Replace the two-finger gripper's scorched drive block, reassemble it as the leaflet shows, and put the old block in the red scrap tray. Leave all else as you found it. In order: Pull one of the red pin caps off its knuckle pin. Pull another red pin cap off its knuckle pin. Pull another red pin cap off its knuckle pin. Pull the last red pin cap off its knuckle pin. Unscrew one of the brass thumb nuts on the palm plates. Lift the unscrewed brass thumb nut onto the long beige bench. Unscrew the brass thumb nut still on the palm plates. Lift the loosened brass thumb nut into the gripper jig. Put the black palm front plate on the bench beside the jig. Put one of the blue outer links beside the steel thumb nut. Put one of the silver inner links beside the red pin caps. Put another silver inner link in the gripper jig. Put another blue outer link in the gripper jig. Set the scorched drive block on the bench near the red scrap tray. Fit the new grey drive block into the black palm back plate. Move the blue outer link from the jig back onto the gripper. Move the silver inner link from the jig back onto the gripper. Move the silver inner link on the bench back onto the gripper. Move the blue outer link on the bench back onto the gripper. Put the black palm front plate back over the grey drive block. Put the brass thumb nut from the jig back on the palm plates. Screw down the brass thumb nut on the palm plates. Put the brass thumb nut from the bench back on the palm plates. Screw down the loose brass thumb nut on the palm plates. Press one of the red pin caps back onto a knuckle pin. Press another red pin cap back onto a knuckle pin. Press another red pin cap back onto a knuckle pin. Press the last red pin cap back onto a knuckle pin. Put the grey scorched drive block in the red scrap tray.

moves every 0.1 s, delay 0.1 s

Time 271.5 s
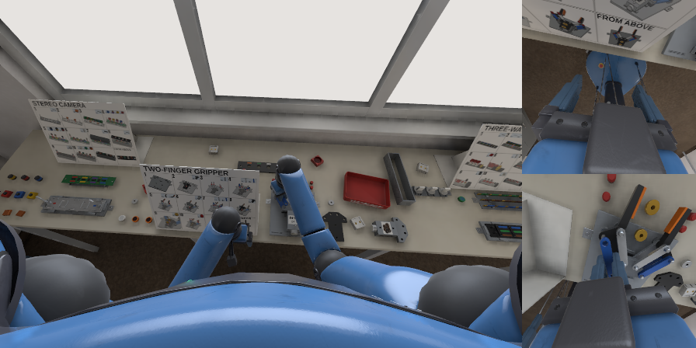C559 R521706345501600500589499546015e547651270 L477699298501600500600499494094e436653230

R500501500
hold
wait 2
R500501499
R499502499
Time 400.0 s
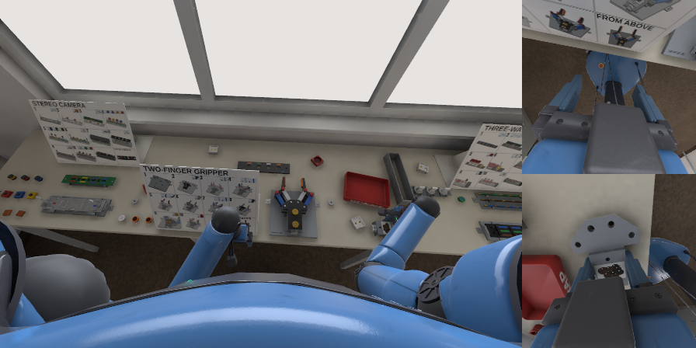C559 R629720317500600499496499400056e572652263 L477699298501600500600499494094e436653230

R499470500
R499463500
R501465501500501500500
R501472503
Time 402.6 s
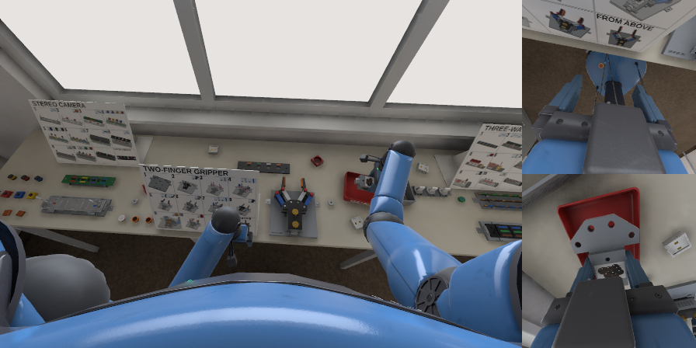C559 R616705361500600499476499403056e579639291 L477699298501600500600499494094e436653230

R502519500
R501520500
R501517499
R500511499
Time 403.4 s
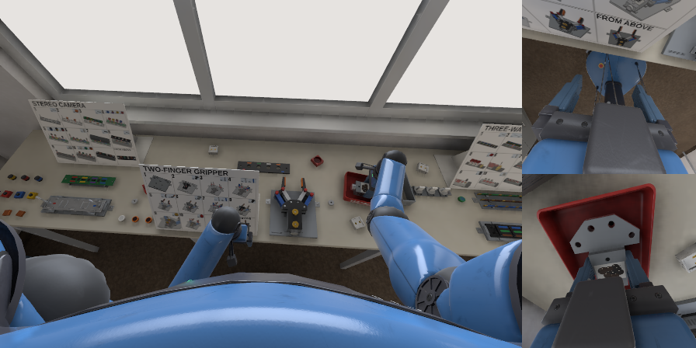C559 R617719361500600499477498403056e581636295 L477699298501600500600499494094e436653230

hold
R499501500500500500500
hold
hold
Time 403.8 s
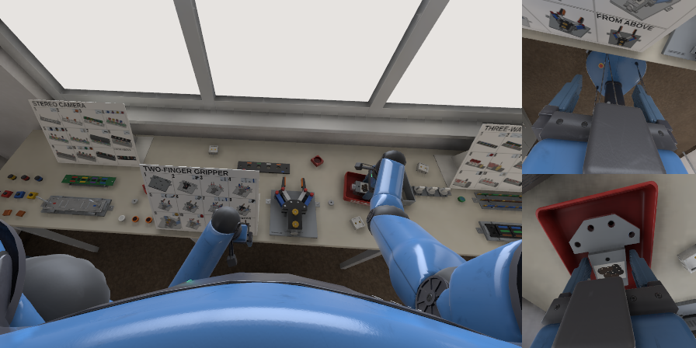C559 R617720361500600499477499403072e581636295 L477699298501600500600499494094e436653230

hold
hold
R499490499
R499481500500500500522
R499474500
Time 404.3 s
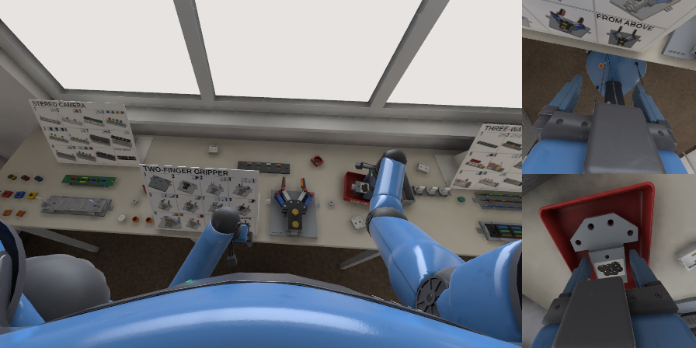C559 R617717361500600499477499403072e580637294 L477699298501600500600499494094e436653230

R499471499
R499473498
R499478496
R499483491
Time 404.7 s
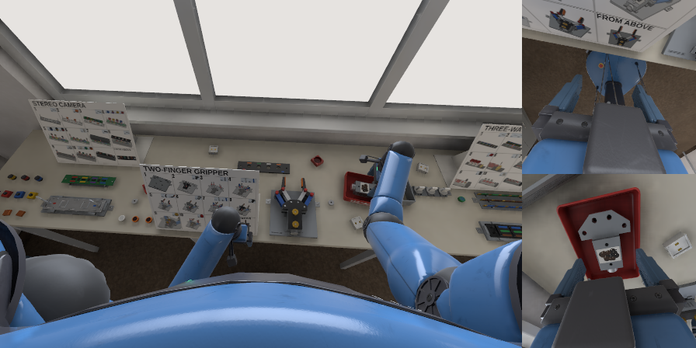C559 R616705361500600499477499403094e579639291 L477699298501600500600499494094e436653230

R499486486
R498491480
R498495475
R498498466
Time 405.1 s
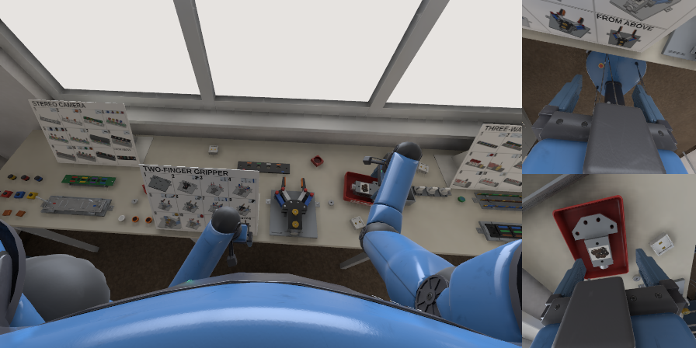C559 R616700354500600499477499403094e577643286 L477699298501600500600499494094e436653230

R499499457
R499501454
R498502456
R497501463
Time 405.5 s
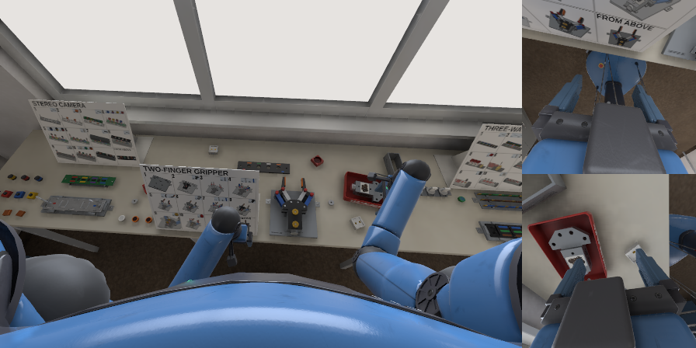C559 R615699335500600499477499403094e572649272 L477699298501600500600499494094e436653230

R498500471
R499500480
R499501488
hold
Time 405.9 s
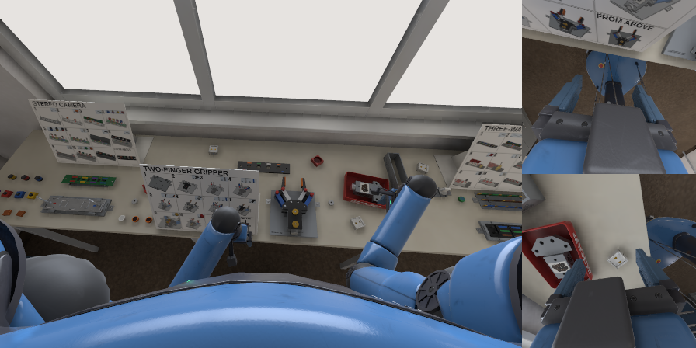C559 R615699324500600499477499403094e567653262 L477699298501600500600499494094e436653230

R500500499
hold
R500499500
hold
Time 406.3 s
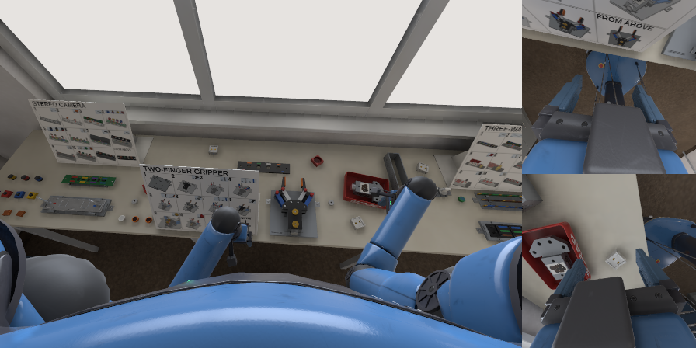C559 R614700323500600499477499403094e566653261 L477699298501600500600499494094e436653230

hold
hold
hold
hold
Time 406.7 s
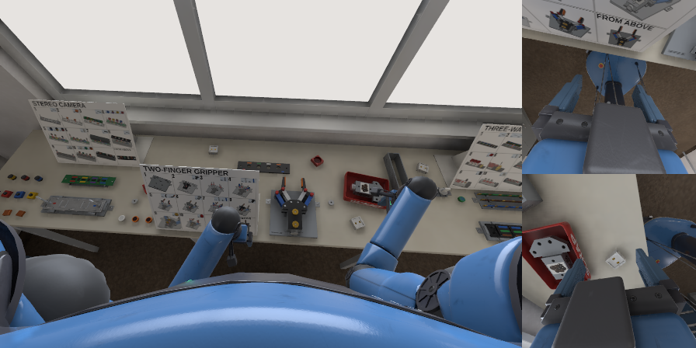C559 R615699323500600499477499403094e566653261 L477699298501600500600499494094e436653230

done
